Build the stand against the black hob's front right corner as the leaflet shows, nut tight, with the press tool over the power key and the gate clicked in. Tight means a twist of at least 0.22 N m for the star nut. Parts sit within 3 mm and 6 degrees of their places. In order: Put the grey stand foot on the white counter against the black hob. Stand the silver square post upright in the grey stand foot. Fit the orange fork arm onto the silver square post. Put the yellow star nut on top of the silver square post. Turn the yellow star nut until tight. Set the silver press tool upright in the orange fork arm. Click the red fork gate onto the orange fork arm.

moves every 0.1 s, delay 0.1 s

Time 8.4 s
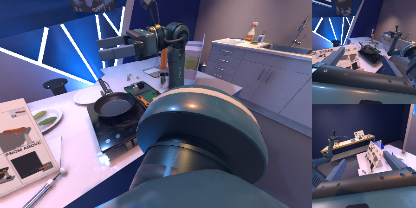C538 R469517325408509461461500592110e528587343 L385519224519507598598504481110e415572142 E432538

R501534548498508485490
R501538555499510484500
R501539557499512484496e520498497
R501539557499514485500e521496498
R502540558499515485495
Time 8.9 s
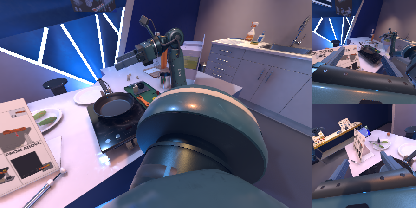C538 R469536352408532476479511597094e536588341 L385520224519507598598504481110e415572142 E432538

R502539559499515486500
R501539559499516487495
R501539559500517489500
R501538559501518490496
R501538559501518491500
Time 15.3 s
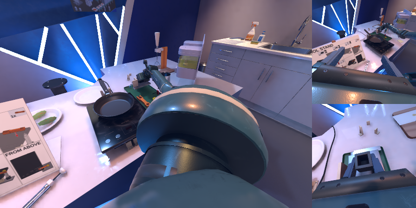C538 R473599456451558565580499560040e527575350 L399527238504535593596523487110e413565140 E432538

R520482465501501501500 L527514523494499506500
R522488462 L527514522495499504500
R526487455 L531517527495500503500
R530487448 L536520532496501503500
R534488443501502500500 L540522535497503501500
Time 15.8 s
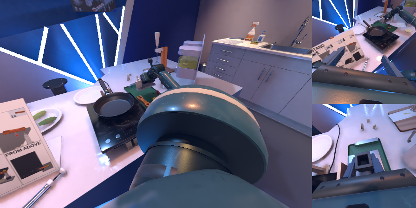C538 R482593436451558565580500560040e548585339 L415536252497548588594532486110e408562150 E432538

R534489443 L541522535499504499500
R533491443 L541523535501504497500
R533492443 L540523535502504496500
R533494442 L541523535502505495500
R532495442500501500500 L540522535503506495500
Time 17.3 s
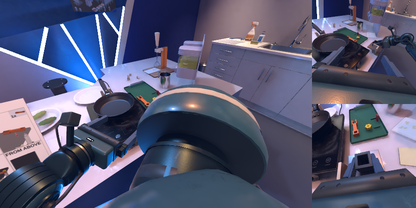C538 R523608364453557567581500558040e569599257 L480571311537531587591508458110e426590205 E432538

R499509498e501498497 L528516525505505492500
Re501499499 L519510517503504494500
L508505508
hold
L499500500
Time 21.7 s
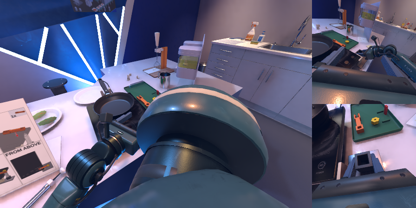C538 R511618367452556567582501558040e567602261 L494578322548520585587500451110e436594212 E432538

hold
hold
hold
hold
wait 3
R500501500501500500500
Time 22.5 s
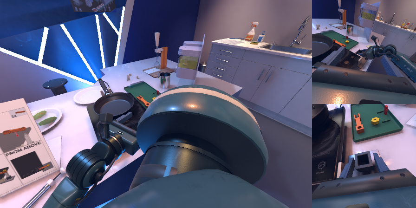C538 R511618367452556567582501558056e567602262 L494578322548520585587500451110e436594212 E432538

hold
hold
hold
R505492493
R511484485
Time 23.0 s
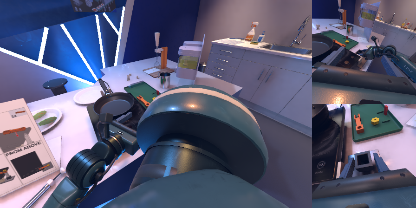C538 R511618367452556568582501558056e567602261 L494578322548520585587500451110e436594212 E432538

R517475483
R520469489
R519465508
R517464528e519495538
R516465539e513502550
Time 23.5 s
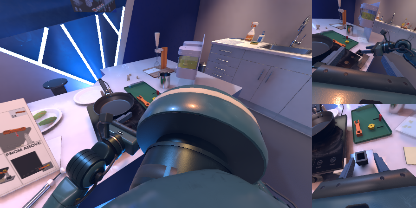C538 R520605363452556568582501558056e575593259 L494578322548519585587500451110e436594212 E432538

R516467539e511498549
R512473530e511493538
R508482520
R505490511
hold
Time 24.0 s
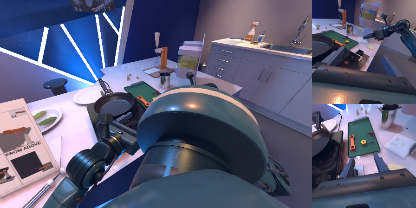C538 R527590380451556567581501558056e581591280 L494578322548520585587500451110e436594212 E432538

hold
hold
B499499502
B495495507
B490490516
B485484524
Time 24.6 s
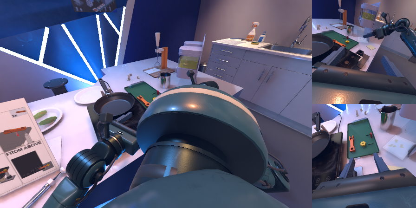C538 R527589381452556568582501558056e582591281 L494578322548519585587500451110e436594212 E432538

B480480532
B475475539
B472471546
B469467551
B466464556
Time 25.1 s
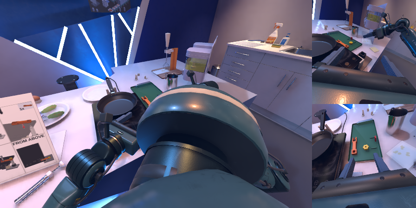C538 R527589381452556568582501558056e582591281 L494578322548519585587500451110e436594212 E432538

B464462558
B464461559
B464460560
B464460561
B465461559
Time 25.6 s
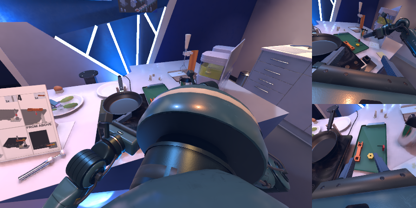C538 R527589381452556568582501558056e582591281 L494578322548520585587500451110e436594212 E432538

B467464555
B469467551
B472471546
B475475540
B479479533
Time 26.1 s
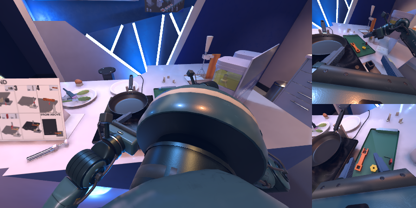C538 R527589381452556567582501558056e582591281 L494578322548520585587500451110e435594212 E432538

B484484526
B490489517
B495495509
hold
hold
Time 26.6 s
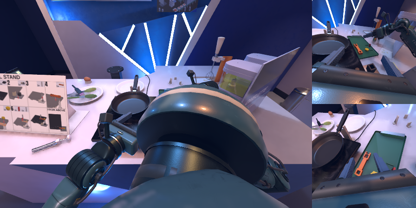C538 R527589381452556567582501558056e582591281 L494578322548520585587500451110e435594212 E432538

hold
hold
R498505508496505500500
R495511518491510500500
R491517531487516500500
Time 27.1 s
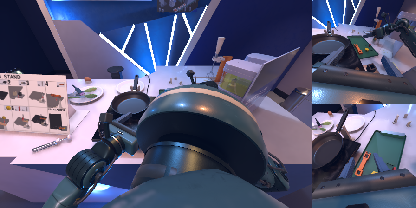C538 R527590382453557567583502556056e582591283 L494578322548520585587500451110e436594212 E432538

R488519541485521499506
R488516546485525499500
R489509547486527499528
R493498548488528498500
R497489549490528497535
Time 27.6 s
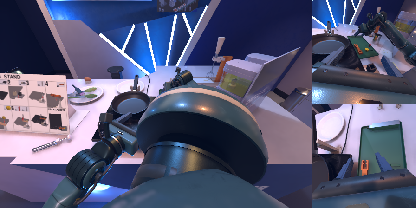C538 R521598403479575563598511519071e574588313 L494578322548520585587500451110e436594212 E432538

R504489544492529496500
R511494538494530496521
R517503532497530496500
R520511528499530495500
R523517524501529494500e486468523
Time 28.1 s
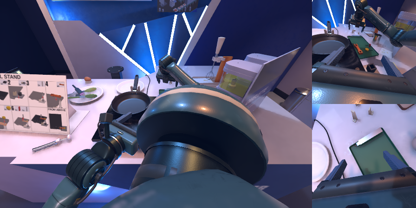C538 R525594425517583553593504464110e560573340 L494578322548520585587500451110e436594212 E432538

R523520521503528493500e486466521
R519518515503522494500e484479515
R513513510503515496500
R510511508503511497500
R508512507503510496500
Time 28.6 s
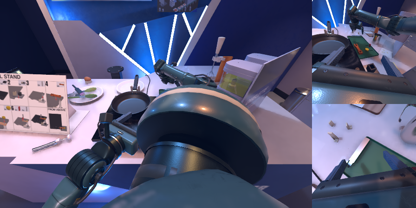C538 R536602435547578542569498427110e552560349 L494578322548520585587500451110e436594212 E432538

R509512507503510496500
R511510508504510497500e484499506
R509509507504509497500e483508504
R504506504503505498500
R500503501501502499500
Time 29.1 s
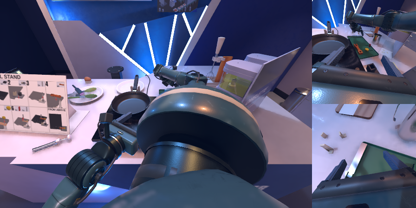C538 R542607439559572537553500415110e544559353 L494578322548520585587500451110e436594212 E432538

hold
hold
hold
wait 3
R500501500
R500506502
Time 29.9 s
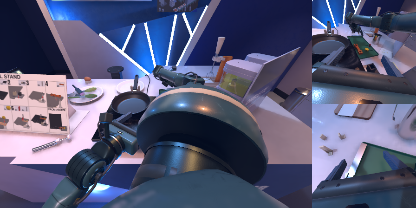C538 R542608439560571536552500414110e543560353 L494578322548520585587500451110e436593212 E432538

R501512505500499500500e493504501
R503516505e492504502
R504516504e493505500
R503515503e493506500
R502513502e494505500
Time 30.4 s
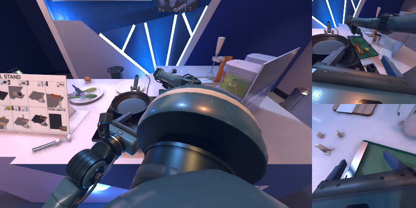C538 R543614441560571537552500415110e539562353 L494578322548520585587500451110e436594212 E432538

R501508501
R500502500500500500486
R499499498
R497500495500500500472
R497500494
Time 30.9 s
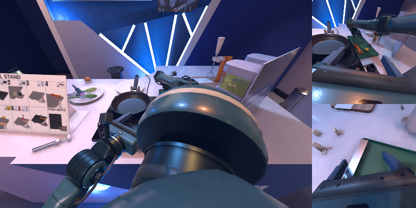C538 R544618442560571537552500415105e538563353 L494578322548520585587500451110e436594212 E432538

R496500493500500500475
R496500494
R496500494500500500478
R496501494
R497502493500500500480
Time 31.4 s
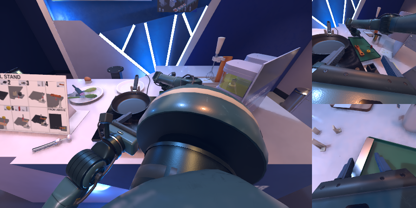C538 R541618438560571537553500415057e541562353 L494578322548520585587500451110e436594212 E432538

R497505493
R496507494
R497510497499499500496
R498512499
R498512499498499501500
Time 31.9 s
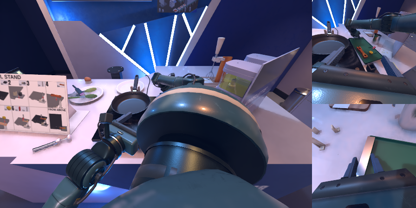C538 R540618436561570538552501414039e543561353 L494578322548519585587500451110e436594213 E432538

hold
hold
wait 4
R500506499498499501500
R502501499499500500508
R502499499
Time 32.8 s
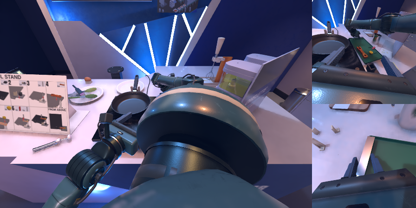C538 R540618436561569538551501414039e543561353 L494578322548519585587500451110e436594213 E432538

R501497499500500500508
R500496500500502502500
R499499500500504504503
R498500500500507506500
R498500500500510507497
